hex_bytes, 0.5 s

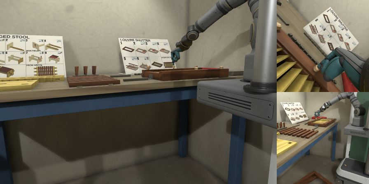R 215 19 1120, -9 98 19, -41 -21 89, 0, tips 18 37 67, 15 39 104, 5 37 62. Base. Camera 893, 0 17 99, 100 2 0

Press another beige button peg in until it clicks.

7FB7E4858800800800FFF8008008007F780F808800800800800800800
